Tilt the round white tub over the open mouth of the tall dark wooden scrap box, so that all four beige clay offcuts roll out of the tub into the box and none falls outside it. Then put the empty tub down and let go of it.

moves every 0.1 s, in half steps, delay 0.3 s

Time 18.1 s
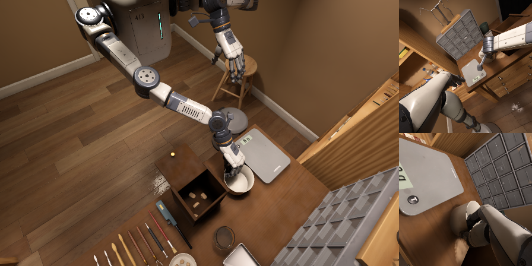C559 R536677316482594470586500449000t517539624i521553626m506549624r487549621l473550608e462612364 L528621394500600500437501578096t515512623i521394624m504394625r487393622l472396602e553590465

R498506500504500500500t500501500i501500500m500500501r500501500
Rt500498500i500502500m501502500r500503500l500502500
Rt500496500i500504500m501504500r500505500l500505500
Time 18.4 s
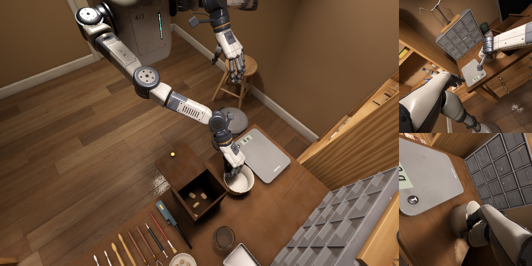C559 R536677316482594469586500449000t517539624i521553626m506549624r487549621l473550608e462612364 L528621394500600500437500578096t515512623i521394624m504394625r487393622l472396602e553590465

Rt499491499i500514500m501512500r500511500l499512501
R500496498t498478499i500521499m500523501r500521501l499522501
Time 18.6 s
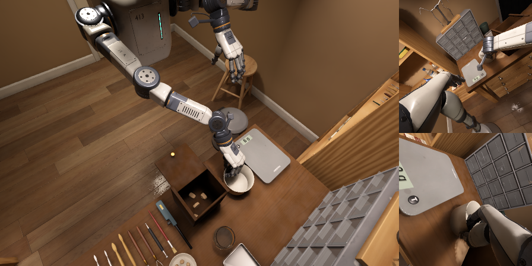C559 R536677316482594470586500449000t517538624i521554626m505550624r488550621l473551608e462612364 L528621394500600500437500578096t515512623i521394624m504394625r487393622l472396602e553590465

R500476500t498479500i500520499r500524500l499521502
R498454502i500513499m498512500r500517500l500518500
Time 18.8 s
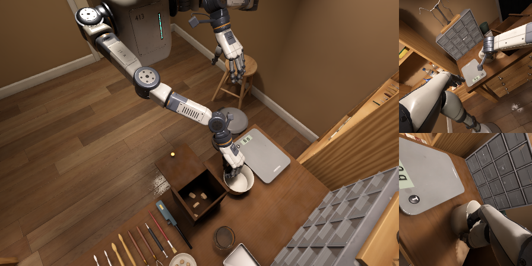C559 R536678316482594471586501449005t517535624i520557626m506553624r488553621l473554608e462612365 L528621393500600500437500578096t515512623i521394624m504394625r487393622l472396602e553590465

R494432502i500506500m498509500r500510500l501510499e472476464
R490418506r500504500e468468462
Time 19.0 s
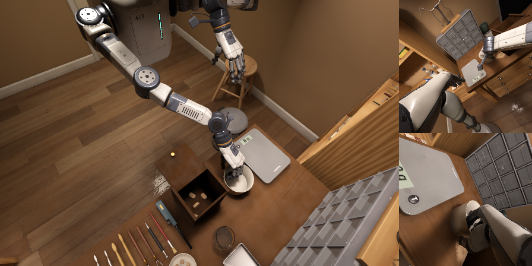C559 R535677316482594471586501449032t516522624i521571626m506568625r487567622l472569609e462612364 L528621394500600500437500578096t515512623i521394624m504394625r487393622l472396602e553590465

R484410512
R478410516l500501500
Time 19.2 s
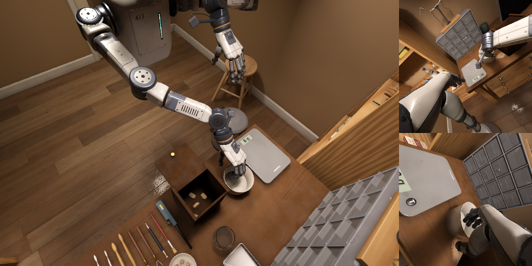C559 R535671316482594471586501449048t515514624i521579625m505575625r487578622l472579610e460610361 L528621393500600500437500578096t515512623i521394624m504394625r487393622l472396602e553590465

R472424520500500500500
R470440522
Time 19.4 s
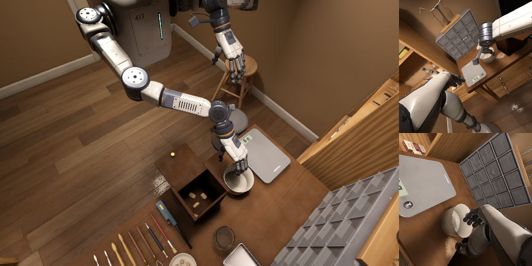C559 R534662317482594471586500449052t515513624i521580625m504579625r487580622l472582609e456607357 L528621393500600500437500578096t515512623i521394624m504394625r487393622l472396602e553590466

R480468514500500502500
hold
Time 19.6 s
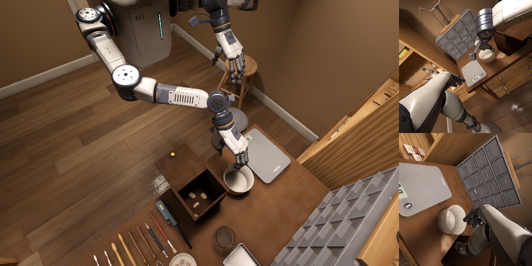C559 R532652319483594471586500449053t515513624i521581625m504580625r487581622l472583609e452602353 L528621394500600500437500578096t515512623i521394624m504394625r487393622l472396602e553590466

hold
hold
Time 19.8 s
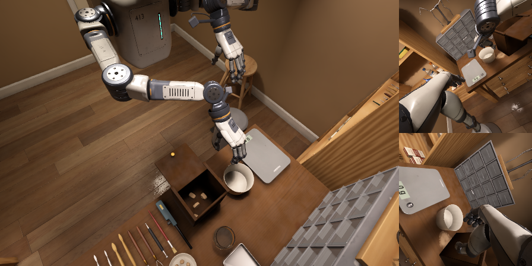C559 R529647321483594470586499449053t515513624i521581625m504580625r487581622l472583609e448599350 L528621393500600500437500578096t515512623i521394624m504394625r487393622l472396602e553590466

hold
hold
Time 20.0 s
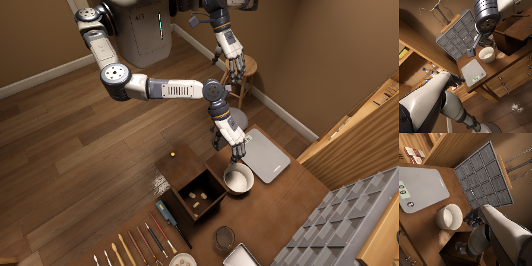C559 R529646321482594471586500449053t515513624i521581625m504580625r487581622l472583609e447598350 L528621394500600500437500578096t515512623i521394624m504394625r487393622l472396602e553590465

hold
hold
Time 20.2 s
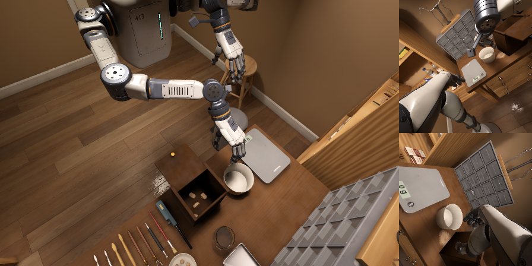C559 R529646321482594471586500449053t515513624i521581625m504580625r487581622l472583609e448598350 L528621393500600500437500578096t515512623i521394624m504394625r487393622l472396602e553590465

hold
hold
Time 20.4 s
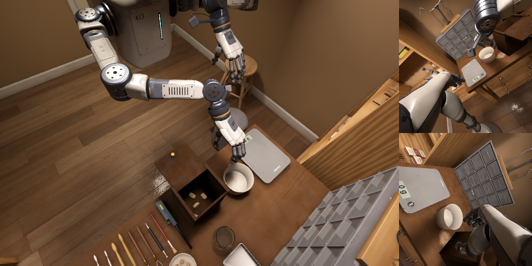C559 R529646321482594471586500449053t515513624i521581625m504580625r487581622l472583609e448598350 L528621393500600500437500578096t515512623i521394624m504394625r487393622l472396602e553590465

hold
hold
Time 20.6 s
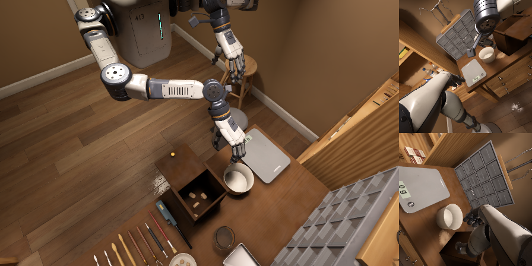C559 R529646321482594471586500449053t515513624i521581625m504580625r487581622l472583609e448598350 L528621393500600500437500578096t515512623i521394624m504394625r487393622l472396602e553590465

hold
hold
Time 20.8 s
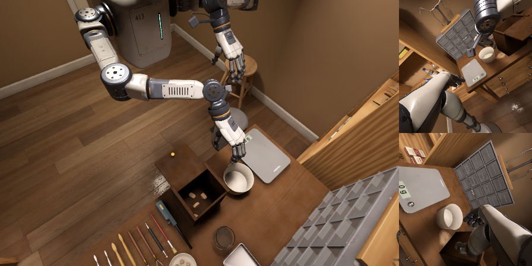C559 R529646321482594471586500449053t515513624i521581625m504580625r487581622l472583609e448598350 L528621393500600500437500578096t515512623i521394624m504394625r487393622l472396602e553590465

done
